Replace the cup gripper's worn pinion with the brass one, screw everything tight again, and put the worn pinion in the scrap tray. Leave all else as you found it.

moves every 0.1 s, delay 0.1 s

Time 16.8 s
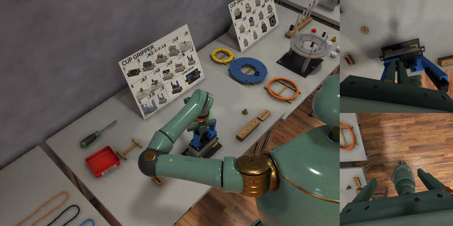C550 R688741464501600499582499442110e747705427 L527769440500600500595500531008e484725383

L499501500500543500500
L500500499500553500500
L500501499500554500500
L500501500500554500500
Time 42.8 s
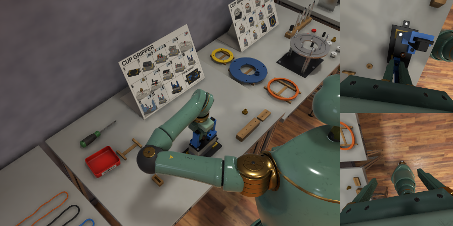C550 R688741464501600499582499442110e747705427 L527769440500600500564500423015e483720383

L500500500500479500500
L501500500500456500500
L501500500500447500500
L500500500500445500500
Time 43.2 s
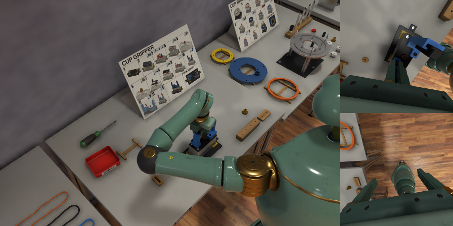C550 R688741464501600499582499442110e747705427 L527769440500600500589500455008e483720383

L500500499500446500500
L500500499500450500500
L500500499500469500500
L500500500500490500500
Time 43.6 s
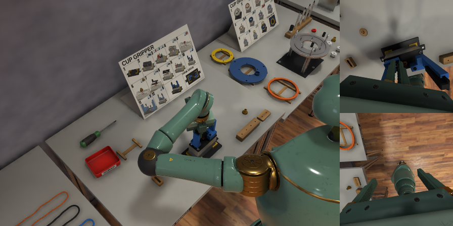C550 R688741464501600499582499442110e747705427 L527769440500600500596500529008e484724383

hold
hold
hold
L500500499500523500515
L500499499500546500507
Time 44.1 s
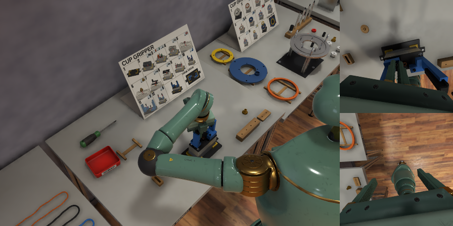C550 R688741464501600499582499442110e747705427 L527769440500600500595500533008e484724383

L500499500501554500500
L500500499500554500500
L500501499500553500500
L500501500500550500500
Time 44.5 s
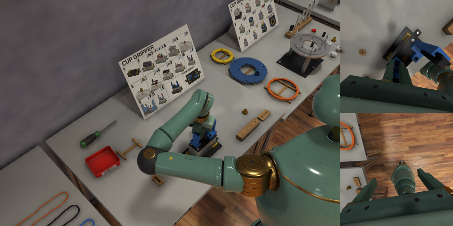C550 R688741464501600499582499442110e747705427 L527769440499600500591500458015e483721383

L500501500500531500500
L500501500500506500485
L500500499500478500500
L500500499500456500500
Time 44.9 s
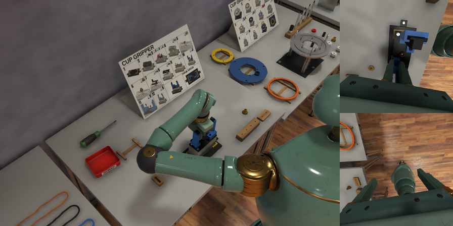C550 R688741464501600499582499442110e747705427 L527769440499600500562501422008e483719383

L500500500500447500500
L500500500500445500500
L500500499500446500500
L500500499500450500500
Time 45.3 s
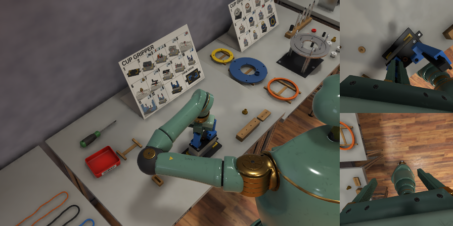C550 R688741464501600499582499442110e747705427 L527769440500600500599500485008e484722383

L500500500500470500500
L500499500500494500514
L500499500500521500507
L500499500500544500500
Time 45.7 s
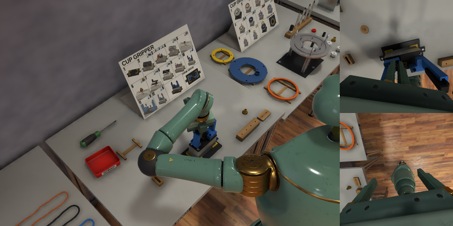C550 R688741464501600499582499442110e747705427 L527769440500600500595500531019e484724383

L500499500500553500500
L500500499500554500500
L500501499501554500500
L500501499500550500500
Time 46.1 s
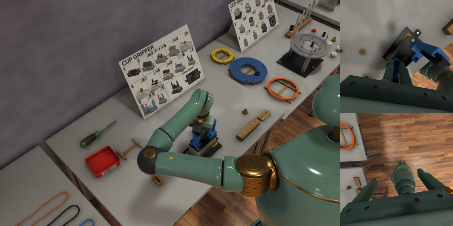C550 R688741464501600499582499442110e747705427 L527769440500600500591500458015e483721383

L500500500500530500500
L500500500500507500485
L500500500500479500500
L500501500500456500500
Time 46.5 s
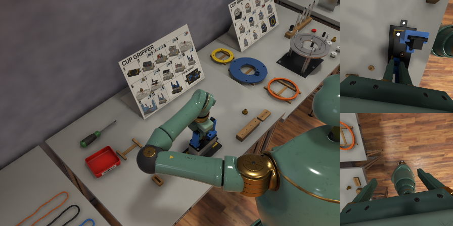C550 R688741464501600499582499442110e747705427 L527769440500600500562500422012e483719382

L500501500500447500500
L500501500500445500500
L500501500500445500500
L500501500500449500500
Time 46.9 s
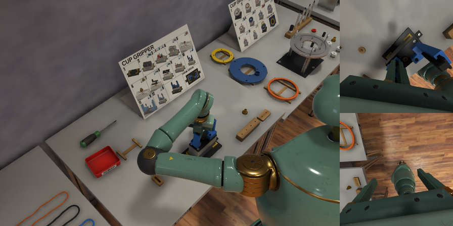C550 R688741464501600499582499442110e747705427 L527769440500600500599500484008e484722383

L500500499500468500500
L500499499500493500514
L500499500500521500507
L500500500500544500500
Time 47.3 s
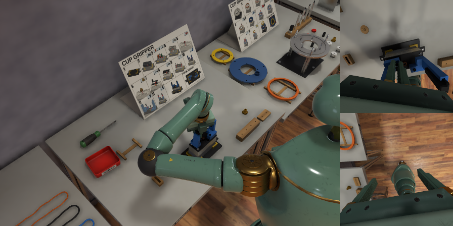C550 R688741464501600499582499442110e747705427 L527769440500600500595500530019e484724383

L500500500500553500500
L500500499500553500500
L500500499500553500500
L501500500500550500500
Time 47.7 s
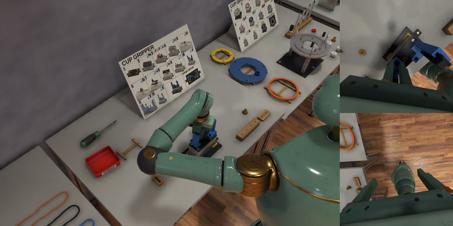C550 R688741464501600499582499442110e747705427 L527769440500600500591500458015e483721383

L501500500500532500500
L500500500500507500485
L499500500500478500500
L499500500500456500500
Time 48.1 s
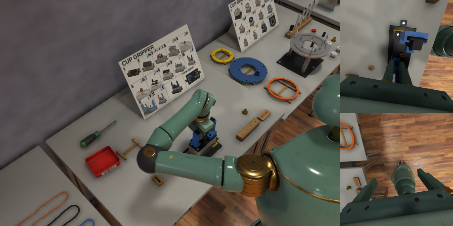C550 R688741464501600499582499442110e747705427 L527769440500600500562500422014e483719383

L500500499500448500500
L500500499500445500500
L500500499500446500500
L500500499500450500500
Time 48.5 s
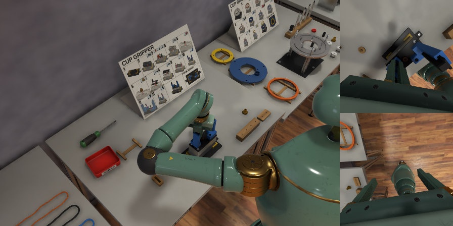C550 R688741464501600499582499442110e747705427 L527769440500600500599500485008e484722383

L501500499500469500500
hold
L500500500500499500500
L500500500500500500500
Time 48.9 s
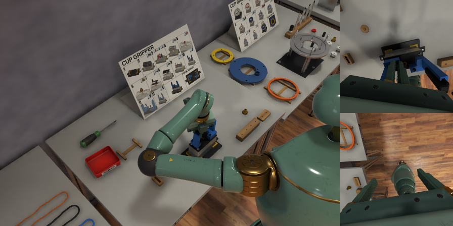C550 R688741464501600499582499442110e747705427 L527769440500600500595500532008e484724383

hold
L500500499500504500514
L500499499500523500507
L500499500500543500500
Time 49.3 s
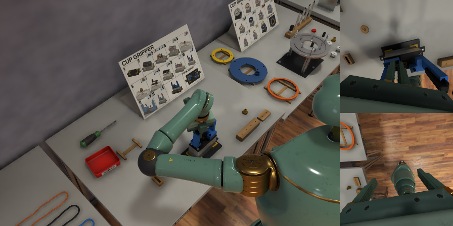C550 R688741464501600499582499442110e747705427 L527769440500600500595500530021e484724383

L500499500500552500500
L500500500500554500500
L500500500500554500500
L500500499500550500500
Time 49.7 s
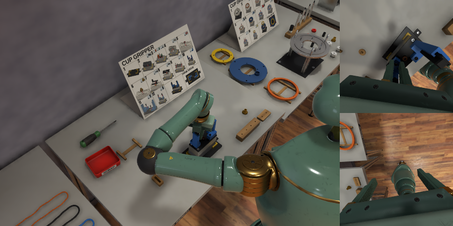C550 R688741464501600499582499442110e747705427 L527769440500600500591500458015e483721383

L499500499500532500500
L500500500500507500485
L500500500500478500500
L500500500500456500500
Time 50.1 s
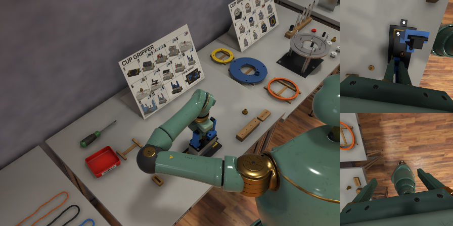C550 R688741464501600499582499442110e747705427 L527769440500600500562500422008e483719383

L500500500500448500500
L500500500501446500500
L501500500500446500500
L500500499500451500500
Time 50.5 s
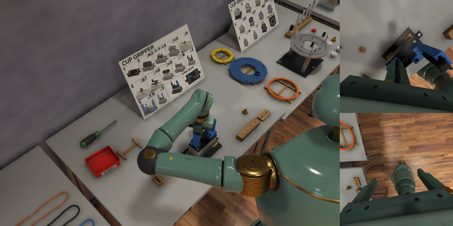C550 R688741464501600499582499442110e747705427 L527769440500600500599500485008e484722383

L500500499500469500500
hold
L500500500
L500500500500500500500
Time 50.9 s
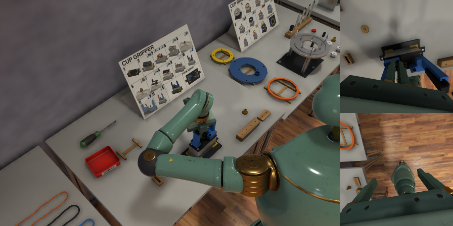C550 R688741464501600499582499442110e747705427 L527769440500600500595500533008e484724383

hold
hold
hold
L500500500500500500514
L500500500500500500507
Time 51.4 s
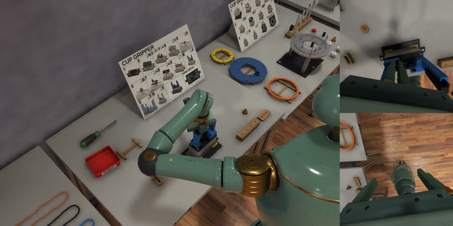C550 R688741464501600499582499442110e747705427 L527769440500600500594500533008e484724383

hold
L500498499
L500497499
hold
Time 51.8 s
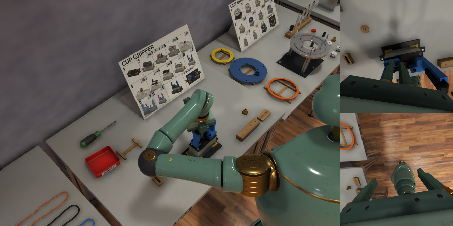C550 R688741464501600499582499442110e747705427 L527769440500600500594500533015e484724383

hold
hold
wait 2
L500499500501516500511
L501499500502533500500
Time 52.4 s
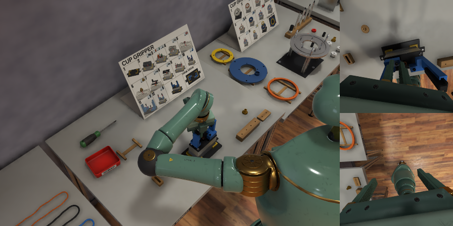C550 R688741464501600499582499442110e747705427 L527768440500600500596500529016e484724383

L501499500503543501500
L501500500504548501500
L501499500504549501500
L501499500503546502500
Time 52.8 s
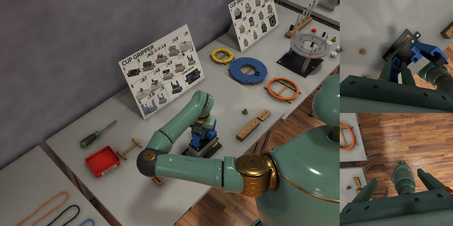C550 R688741464501600499582499442110e747705427 L527768440500600505593501463026e483721381

L500501500502531502500
L500503500501514501500
L501505500500505500500
L501507500
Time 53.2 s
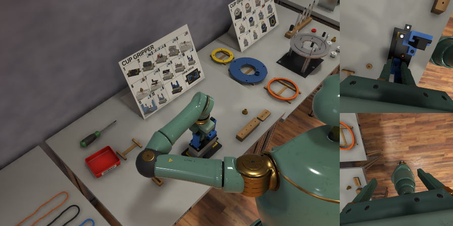C550 R688741464501600499582499442110e747705427 L527769440501600507571505430026e483720380

hold
L500501500500500500474
hold
hold
